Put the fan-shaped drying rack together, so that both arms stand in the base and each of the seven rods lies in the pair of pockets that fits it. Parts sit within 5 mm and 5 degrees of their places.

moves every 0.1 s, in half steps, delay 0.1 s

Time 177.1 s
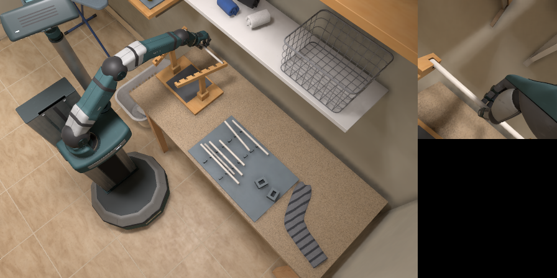C566 R482823529508599512574486565007t515537624i521558625m504559625e398753441

Rt500498500i500502500m500502500
Rt500496500i500504500m500504500
Rt500490500i500509500m500509500
hold
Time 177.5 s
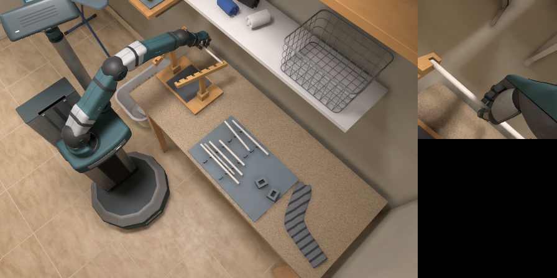C566 R482823529508599512574486565011t515535625i521560625m504561625e398753441

Ri500505500m500504500
Ri500501500
Rt500500499
hold
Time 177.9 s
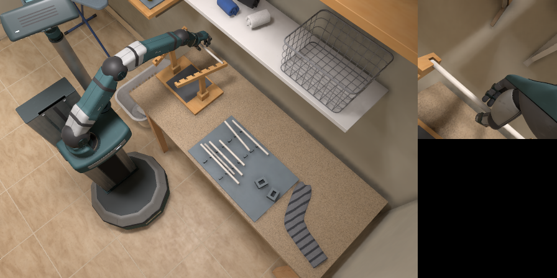C566 R482823529508599512574486565026t515526624i521567625m504567625e398753441

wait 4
R499494498
R499488498
R499480498
R500474500
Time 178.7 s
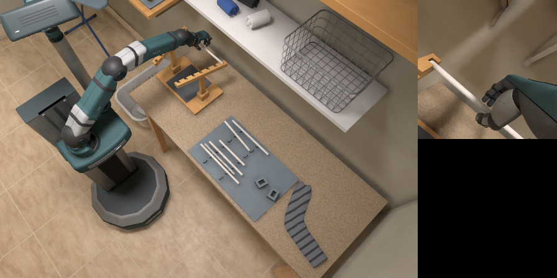C566 R482822529508599512574486565026t515527624i521567625m504567625e397752441

R500472500
R500472500
R500476500
R499484498
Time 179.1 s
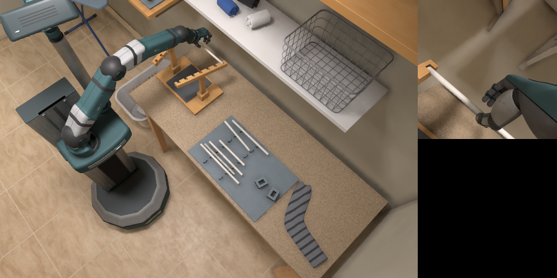C566 R482817529508599512574486565026t515527624i521567625m504567625e397751441

hold
R502498499
hold
hold
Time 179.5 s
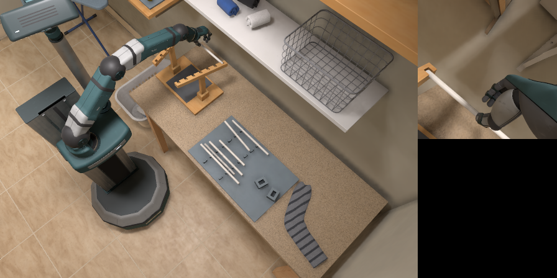C566 R482815529508599512574486565026t515527624i521567625m504567625e397751440

hold
B505500500
B513500500
B523500500
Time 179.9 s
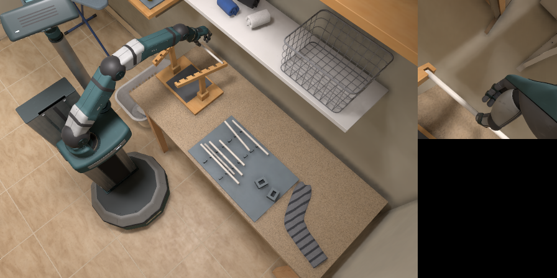C566 R483815529508599512574486565026t515527624i521567625m504567625e397751440

B532500499
R499498498 B541500499
B548500499
B555500500
